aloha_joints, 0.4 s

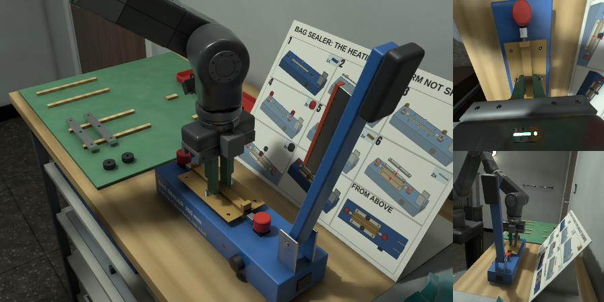R joints -75 48 74 0 58 70, 270 533 81, 0 1 -100, -9 100 1, 15. Torso joints 472. Base. Camera 816 198 571, -70 45 -55, 53 85 1
[-1.309, 0.835, 1.292, 0.000, 1.004, 1.220, 0.14, 0.472, 0.000, 0.000, 0.000]

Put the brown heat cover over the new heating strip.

[-1.307, 0.845, 1.292, 0.000, 0.994, 1.218, 0.00, 0.472, 0.000, 0.000, 0.000]
